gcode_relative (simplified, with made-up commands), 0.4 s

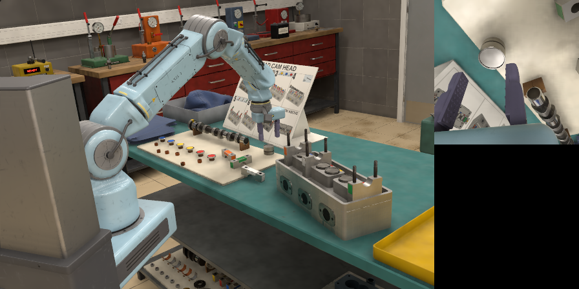R 666 -187 75, 0 0 -100, -68 73 0, 47. Base. Camera -688 -627 535, 87 39 -32, 38 -92 -9

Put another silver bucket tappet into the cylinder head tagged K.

G91 G1 X-0.2 Y0.6 Z-24.1
